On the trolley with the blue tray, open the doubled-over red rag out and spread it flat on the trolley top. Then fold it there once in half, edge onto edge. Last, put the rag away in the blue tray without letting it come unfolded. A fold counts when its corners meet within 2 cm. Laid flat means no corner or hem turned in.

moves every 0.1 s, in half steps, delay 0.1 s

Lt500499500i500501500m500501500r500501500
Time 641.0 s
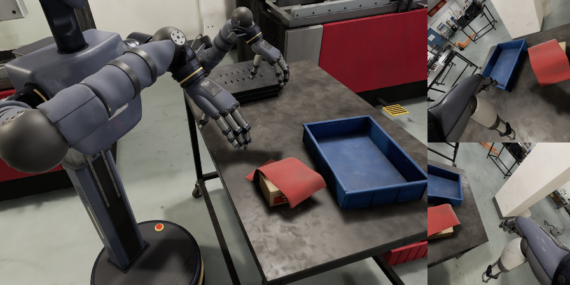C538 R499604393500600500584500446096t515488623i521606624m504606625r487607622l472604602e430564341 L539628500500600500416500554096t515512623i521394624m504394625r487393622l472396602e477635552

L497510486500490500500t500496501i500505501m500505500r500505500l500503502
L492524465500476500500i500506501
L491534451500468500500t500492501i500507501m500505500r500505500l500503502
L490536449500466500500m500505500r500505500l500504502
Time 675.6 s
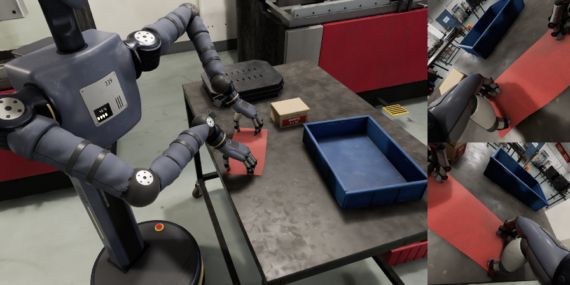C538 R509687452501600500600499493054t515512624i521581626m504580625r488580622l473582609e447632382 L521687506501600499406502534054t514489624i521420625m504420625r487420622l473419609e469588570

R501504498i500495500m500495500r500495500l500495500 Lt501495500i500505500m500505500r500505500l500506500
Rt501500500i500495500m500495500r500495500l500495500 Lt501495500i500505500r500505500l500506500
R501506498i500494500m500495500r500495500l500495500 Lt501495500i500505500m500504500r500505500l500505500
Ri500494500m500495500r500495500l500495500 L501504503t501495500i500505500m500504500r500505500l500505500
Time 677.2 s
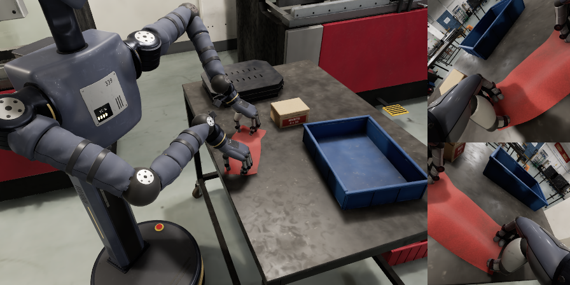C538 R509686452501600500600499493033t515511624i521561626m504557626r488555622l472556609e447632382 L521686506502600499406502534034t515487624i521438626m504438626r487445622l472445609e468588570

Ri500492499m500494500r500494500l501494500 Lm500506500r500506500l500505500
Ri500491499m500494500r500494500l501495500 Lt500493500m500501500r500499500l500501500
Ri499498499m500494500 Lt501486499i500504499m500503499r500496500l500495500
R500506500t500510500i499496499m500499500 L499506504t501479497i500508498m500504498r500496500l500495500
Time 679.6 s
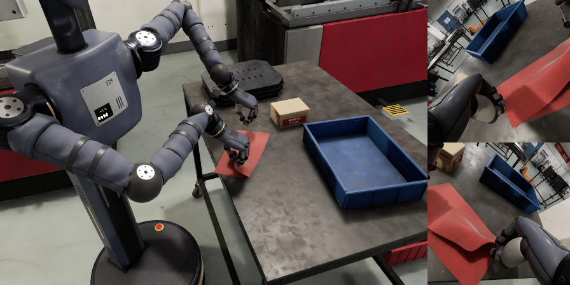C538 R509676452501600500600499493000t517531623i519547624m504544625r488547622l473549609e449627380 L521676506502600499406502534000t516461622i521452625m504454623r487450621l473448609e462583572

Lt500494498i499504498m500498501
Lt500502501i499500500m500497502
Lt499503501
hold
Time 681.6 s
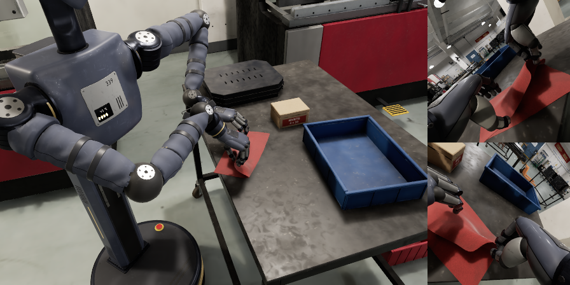C538 R509676452501600500600499493000t517531623i519547624m504544625r488547622l473549609e450627380 L508679485539591482418542538056t515489625i521418625m504418625r487417622l473415609e480595564

L495510481500502500500
L496510483500502500500
L498510484500502500500
L499510485500502500500e512510490
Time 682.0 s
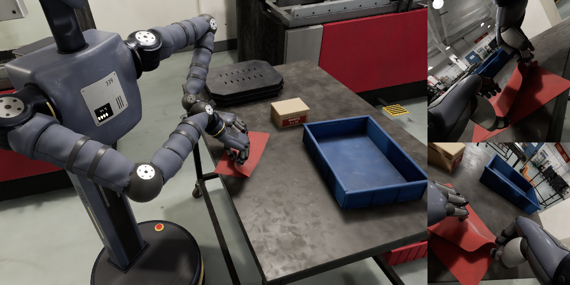C538 R509676452501600500600499493000t517531623i519547624m504544625r488547622l473549609e450627380 L507681482538590481419543539056t515489625i521418625m504418625r487417622l473415609e486598560

L497508486500502500500
L497506492
hold
hold
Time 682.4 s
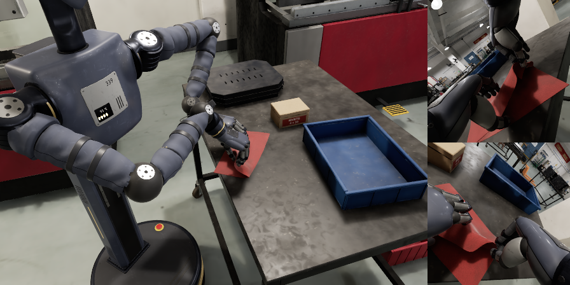C538 R509676452501600500600499493000t517531623i519547624m504544625r488547622l473549609e450627380 L507683480538590481419543540055t515489625i521418625m504418625r487417622l473415609e488600559

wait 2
L508500495499500497500
L520500488498500495500
L524500488497502492500
L524500492
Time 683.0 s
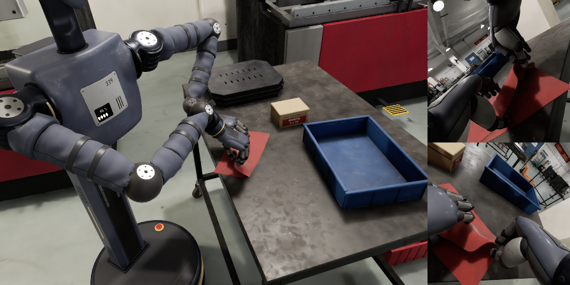C538 R509676452501600500600499493000t517531623i519547624m504544625r488547622l473549609e450627380 L509683478540589480420545540055t515489625i521418625m504418625r487417622l473415609e490601557

L525500497498500495500
L526498499
L526498499497500497500
L526498499499500497500
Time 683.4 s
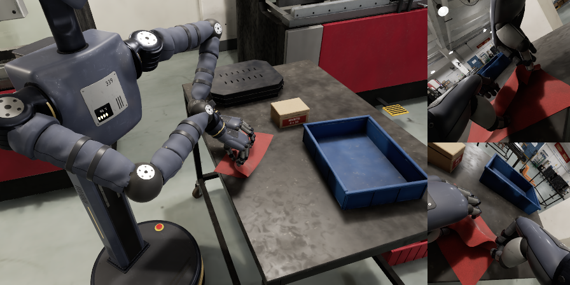C538 R509676452501600500600499493000t517531623i519547624m504544625r488547622l473549609e450627380 L515682477543588478422548539055t515488625i521418625m504418625r487417622l473415609e490600557

L515498499499500497500
hold
L500500500
hold
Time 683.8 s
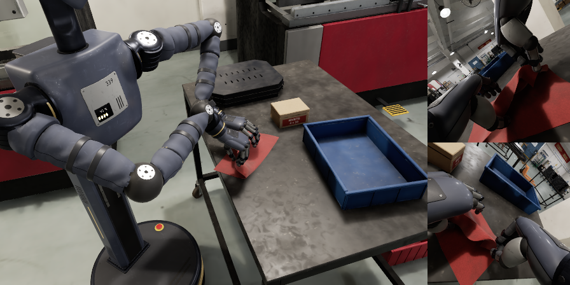C538 R509676452501600500600499493000t517531623i519547624m504544625r488547622l473549609e450627380 L518682477544587477422550539055t515489625i521418625m504418625r487417622l473415609e490600557

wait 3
L488496504
L479490511
L478488519
L481490523
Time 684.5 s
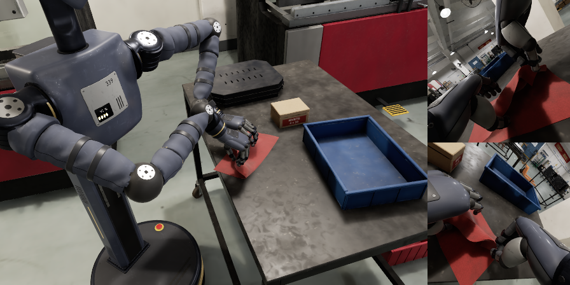C538 R509676452501600500600499493000t517531623i519547624m504544625r488547622l473549609e450627380 L515681479544587477423550539055t515489625i521418625m504418625r487417622l473415609e487599560

L487494527501502498500
L495496530500506500500
L499498532500506500500
R500496500 L501498530500506500500
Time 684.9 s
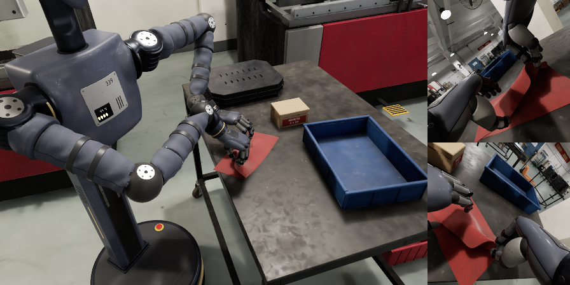C538 R509676452501600500600499493000t517531623i519547624m504544625r488547622l473549609e450627380 L513680485544587476424550541055t515489625i521418625m504418625r487417622l473415609e481594564

R508484501500502494500 L503500531502506501500e475474514
R516468502498504489500e503490503 L505500532501506503500e479474511
R518462503499504487500e509486504 L506504530501504503500
R518462505499504487500e511486504 L508506529501504503500
